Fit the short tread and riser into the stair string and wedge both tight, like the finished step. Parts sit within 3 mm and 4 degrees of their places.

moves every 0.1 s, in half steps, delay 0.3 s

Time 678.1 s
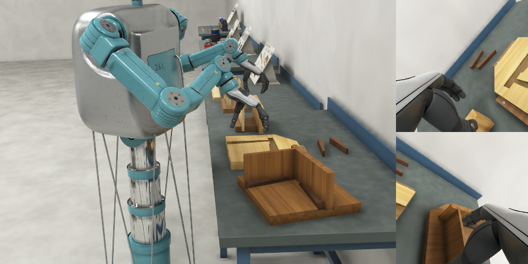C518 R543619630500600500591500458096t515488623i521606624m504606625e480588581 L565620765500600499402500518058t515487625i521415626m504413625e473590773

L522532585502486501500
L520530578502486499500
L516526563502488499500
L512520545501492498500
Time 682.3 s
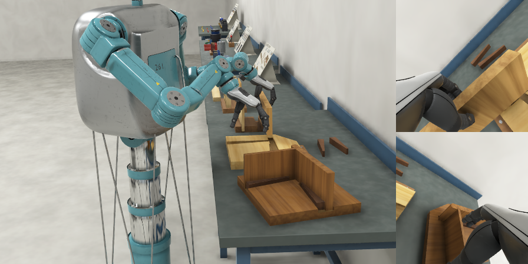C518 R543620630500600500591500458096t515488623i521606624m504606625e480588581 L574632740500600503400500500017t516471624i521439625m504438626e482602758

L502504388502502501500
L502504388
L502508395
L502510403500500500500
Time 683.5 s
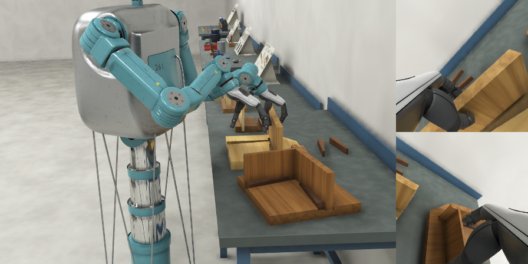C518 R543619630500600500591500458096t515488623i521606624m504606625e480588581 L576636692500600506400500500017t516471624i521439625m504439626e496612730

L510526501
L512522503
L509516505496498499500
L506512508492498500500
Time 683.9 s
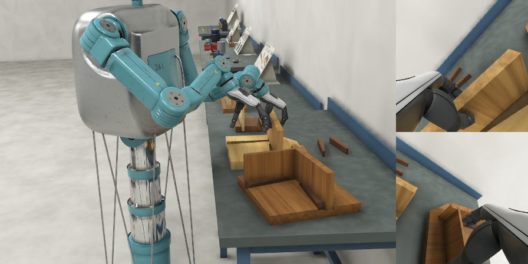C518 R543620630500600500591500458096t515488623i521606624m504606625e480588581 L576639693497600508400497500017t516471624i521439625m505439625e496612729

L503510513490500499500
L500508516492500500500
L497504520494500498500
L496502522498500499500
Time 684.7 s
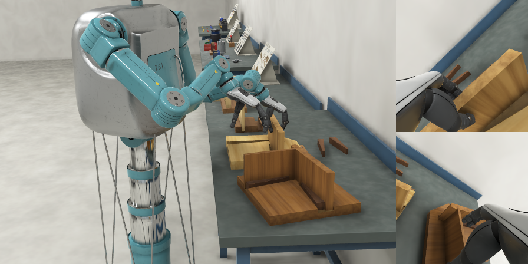C518 R543619630500600500591500458096t515488623i521606624m504606625e480588581 L578644697497600500400497500017t516471625i521440625m505439625e494612733

R499500498 L500504508t499486496i499509497m500505498
R491498479 L500504508t499495499i500503499m500502499
R483496456 L500500508t499500500i500499500m500499500
R474496430 L498490506t499501500m500498500
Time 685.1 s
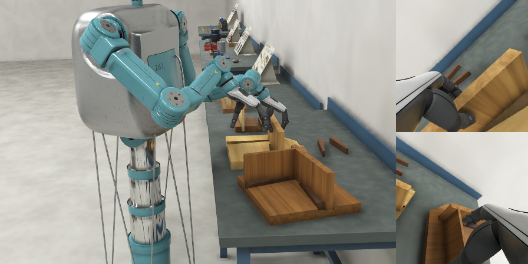C518 R543620629500600500591500458096t515488623i521606624m504606625e480588581 L578644697497600500400497500017t517471625i521439625m505439625e493612734

R469498410 L496474499t499501500i500498500m500498500
R466498399e438486418 L495446496t500502500i500498500m500498500
R462496396e431480419 L495428505t500505500i500493500m500494500
R461496396e426476423 L491438533t499509500i500489500m500490500
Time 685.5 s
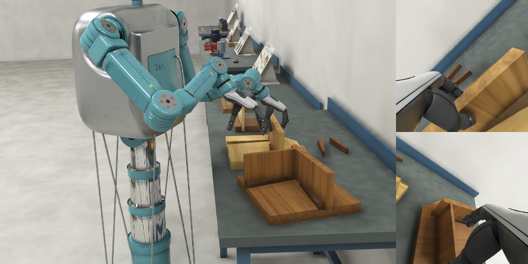C518 R538619616500600500591500458096t515488623i521606624m504606625e472588569 L577641698497600500400497500021t517473625i522437626m505437625e494612734

R460500398e420474430 L484460566t499506500
R460498398e416468435 L479480590
R461496396e414460443 L478492600
R461496396e414454449 L478498602501500498500i499500500
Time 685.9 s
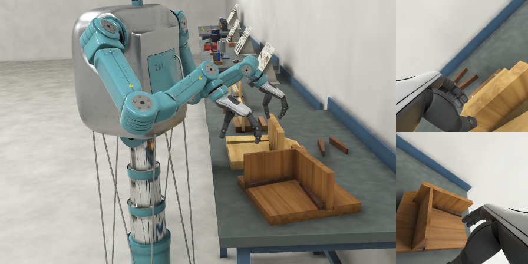C518 R530618593500600500591500458096t515488623i521606624m504606625e456583552 L575629704497600501400497500037t516480625i522428626m505428625e495610738

R461498396e415450456 L478498602t499500500
R461498396 L476500601
R462496398 L475500603
R465496401 L475502603500500500500
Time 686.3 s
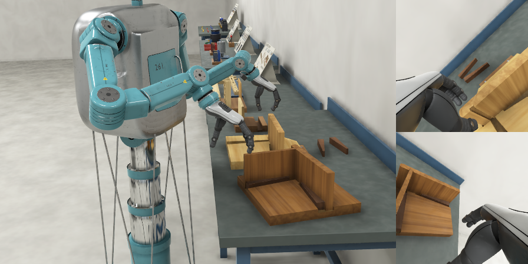C518 R521618571500600500591500458096t515488623i521606624m504606625e437574541 L570628726498600500400498500040t516481625i521426626m505426625e485606752

R467498408 L477500604
R473498426 L477502604
R480498447 L476502601501500498500
R489498472 L476502601
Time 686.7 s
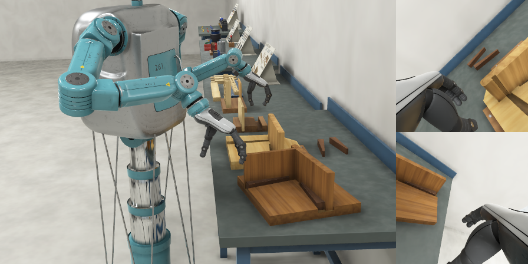C518 R515617552500600500591500458096t515488623i521606624m504606625e425565537 L566628745498600500400498500039t515481625i521426626m505426625e476602759

L475502603
L473502605
L469504604
L470506600501500498500
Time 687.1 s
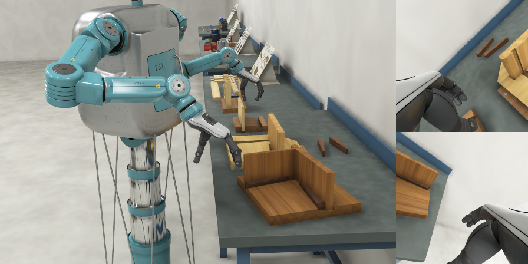C518 R511617542500600500591500458096t515488623i521606624m504606625e418559535 L560628767499600500400499500039t515481625i521426626m505426625e467596765

L475508591
L484514564
L492520537
L495514517
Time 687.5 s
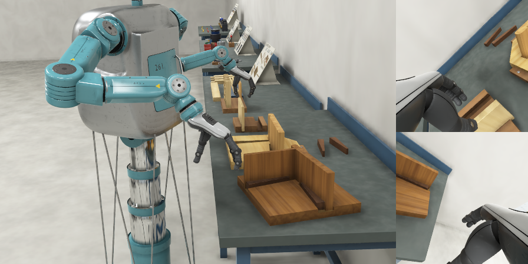C518 R511617542500600500591500458096t515488623i521606624m504606625e418559535 L554629789500600499400500500039t515481625i521426626m505426625e463591770

hold
hold
hold
L501520498t500496500i500504500m499503500
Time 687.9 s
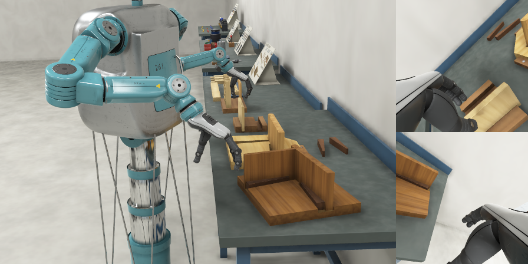C518 R511617542500600500591500458096t515488623i521606624m504606625e418559535 L552632796500600500400500500039t515481625i521426626m505426625e463589771

L502540499t500493500i500506500m499505500
L502550499m500505500
L502550499t500494500i500506500m500505500
L501542498t500494500i500506500m500505500
L500532500t500494500i500506500m500505500
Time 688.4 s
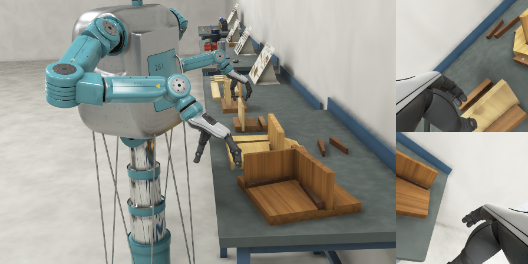C518 R511617542500600500591500458096t515488623i521606624m504606625e418559535 L552637796500600500400500500031t515476625i521430626m504430625e463591769

L500526500t500494500i500506500m500505500
L500522500t500494500i500506500m500505500
L500514500t500494500i500506500m500505500
Lt500494500i500507500m500506500
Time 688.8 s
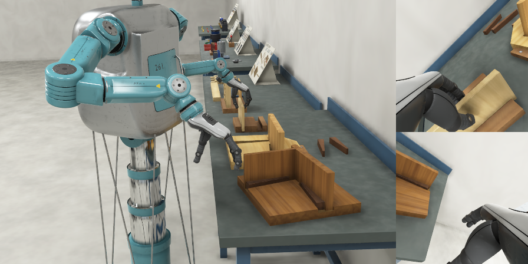C518 R511617542500600500591500458096t515488623i521606624m504606625e418559535 L552645796500600500400500500020t515470625i521436626m504435626e464593768

Lt500499499i500502499m500506499
Lt500497499i500503499m500501500
Lt500490497i500506498m500501499
Lt501484495i500509497m500502498
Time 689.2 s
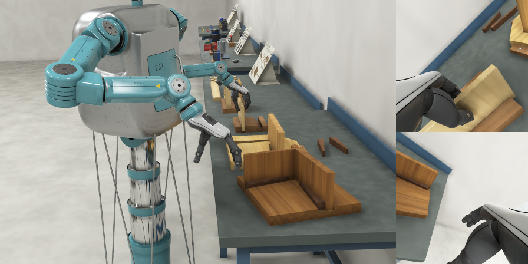C518 R511617542500600500591500458096t515488623i521606624m504606625e418559535 L553648796500600500400500500010t515465625i521441626m504440626e465594767

Lt501482494i499512496m500504498
hold
L500494500m501505498
L500476500
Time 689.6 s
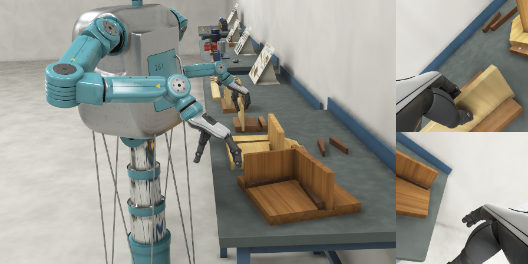C518 R511617542500600500591500458096t515488623i521606624m504606625e418559535 L553648796500600500400500500008t515464625i521442626m504441625e465594767

L499456498500502500500t502484495
L496440486500508500500
L493436473500514500500
L488456455500524500500
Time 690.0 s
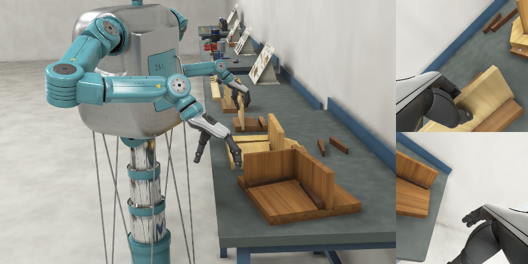C518 R511617542500600500591500458096t515488623i521606624m504606625e418559535 L552644796500600500400500501007t515464625i521442626m505442625e464593768

L482484439500534500500
L479498432500538500500
L478498431500538500500
L478498431498538499500
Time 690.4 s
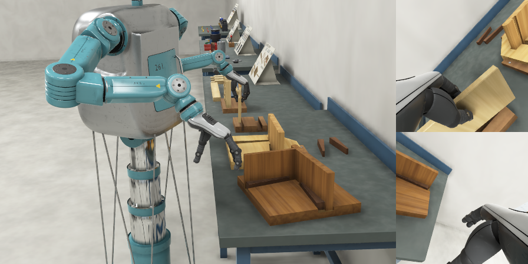C518 R511617542500600500591500458096t515488623i521606624m504606625e418559535 L550635789500600500401500514007t515464625i521442626m505442625e461590770

L479500432498538501500
L479500434499538502500
L479498432500538500500e495500496
L479496432498538499500
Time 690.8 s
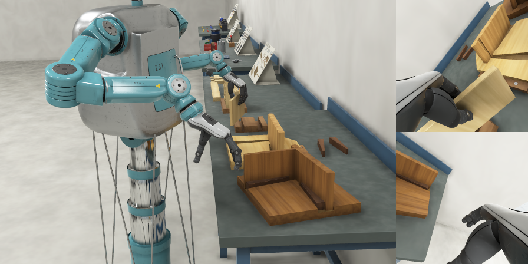C518 R511617542500600500591500458096t515488623i521606624m504606625e418559535 L545635772500600500411500545007t515464625i521442626m505442625e456589769

L480496430498538499500
L479498432499538502500
L479500432499538502500
L479502432500538500500
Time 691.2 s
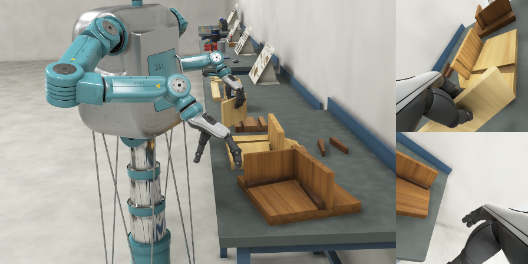C518 R511617542500600500591500458096t515488623i521606624m504606625e418559535 L541634757501600500427500568007t515464625i521442626m505442625e455588769

L479502432500538500500
L479502432498538499500
L479504432498536501500
L479504432499536502500
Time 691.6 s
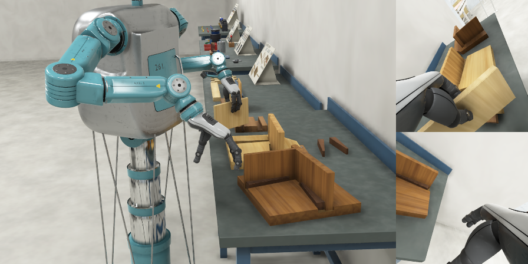C518 R511617542500600500591500458096t515488623i521606624m504606625e418559535 L536635742500600501449499586007t515464625i521442626m505442625e456587771

L479504434500538500500
L480508436498536499500
L481510441498532499500
L488508455500524500500
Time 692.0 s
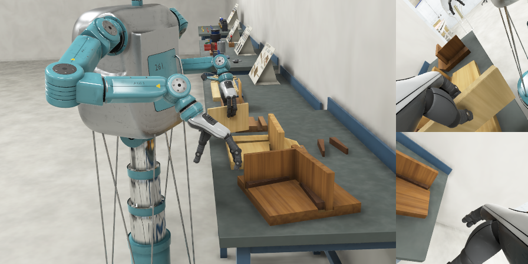C518 R511617542500600500591500458096t515488623i521606624m504606625e418559535 L533636729500600501471499596007t515464625i521442626m505442625e460588772

L492506471500518500500
L496502484
hold
hold
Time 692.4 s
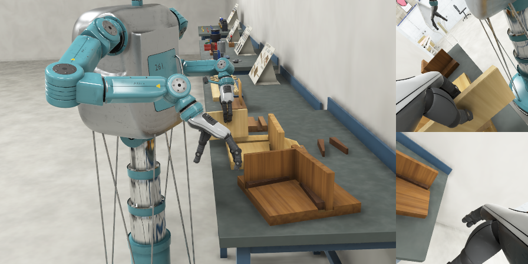C518 R511617542500600500591500458096t515488623i521606624m504606625e418559535 L529638718501600501494499600007t515464625i521442626m505442625e467589772

L500500500
L500502500499500502500
L504514501496500505500
L512526501496498507500e511514489
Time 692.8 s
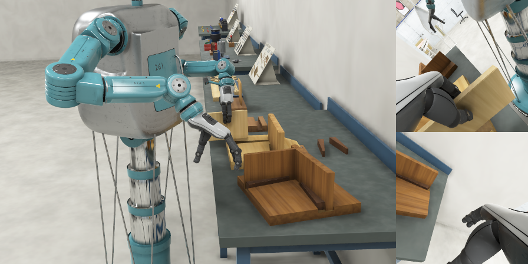C518 R511617542500600500591500458096t515488623i521606624m504606625e418559535 L529638717500600500495500600007t515464625i521442626m505442625e467589772

L523530500
L534526497499496502500
L546516498500492500500t503484494
L553506502498490499500
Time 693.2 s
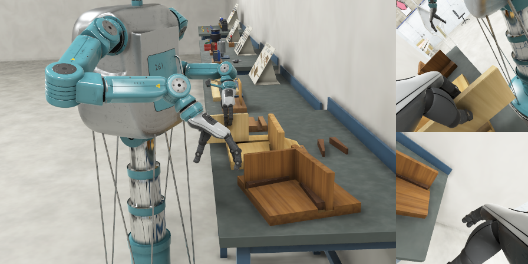C518 R511616542500600500591500458096t515488623i521606624m504606625e418559535 L531642717497600498494502600007t515464625i521442626m505442625e469591771

L553502504500488500500
L549500503502484501500
L545498502502480499500
L541496503502480499500
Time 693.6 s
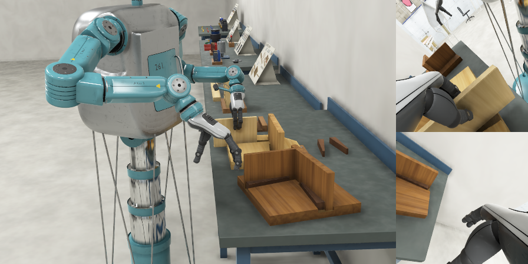C518 R511617542500600500591500458096t515488623i521606624m504606625e418559535 L542645717496600497487502599007t516464625i521442626m505442625e478594769

L531498502
L522500502501494498500
L515500498
L510498494
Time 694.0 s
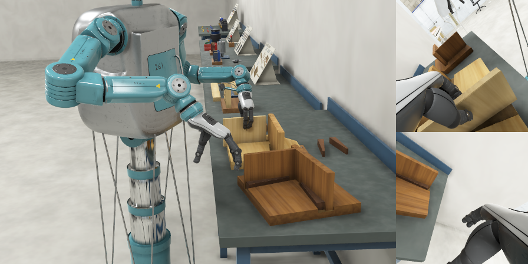C518 R511617542500600500591500458096t515488623i521606624m504606625e418559535 L550645718497600498475501597007t515464625i521443626m505441625e483596767

L506498493502500501500
L506500493502504501500
L504500501502512501500
L500500506504518501500
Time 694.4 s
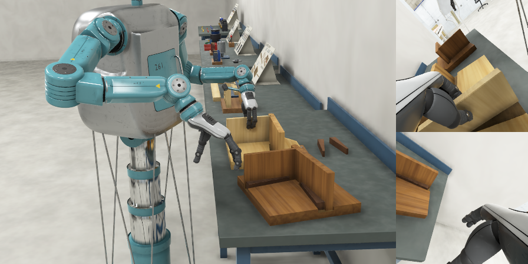C518 R511617542500600500591500458096t515488623i521606624m504606625e418559535 L553645717497600499474501597007t514464625i521443626m505441625e485596766

L501500513506524502500
L501500517506528502500t504483495m499505498
L502500515504524501500
L501500513502516501500
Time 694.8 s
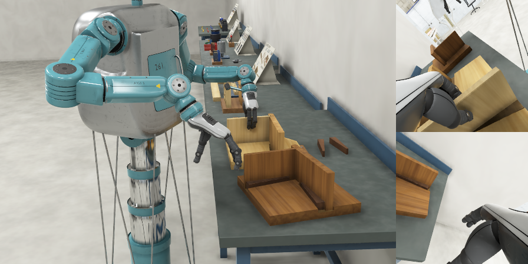C518 R511617542500600500591500458096t515488623i521606624m504606625e418559535 L553645718496600502486498599007t515465625i521443626m505442625e489594768

L500500508502508501500
hold
hold
Lt502489496i500510496m501504498
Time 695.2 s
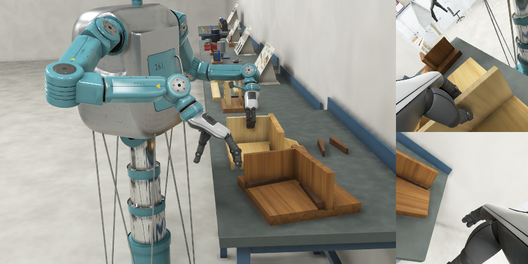C518 R511617542500600500591500458096t515488623i521606624m504606625e418559535 L553645721496600504499496600007t516463625i521442626m503441625e493593769

R500500500 L501498504t501496499i500504499m500501500
L499488502t500501500i500499500m500499500
L501470498t500502500
L501442498500500500500t500502500i499499499m500499499
L507424498t500502500i500498500m500498500e515484513
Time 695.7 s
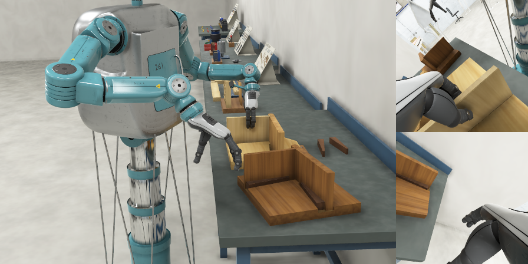C518 R511617542500600500591500458096t515488623i521606624m504606625e418559535 L553645721496600504500496600009t516463625i521440627m504440626e493592769

L536426491499500498500t500506500i500494500m500495500
L566436485497500497500t500510500i500490500m500490500
L581444483495500496500t500514500i500487499m500486500
L579448485495500496500t500517500i500485499m501485500
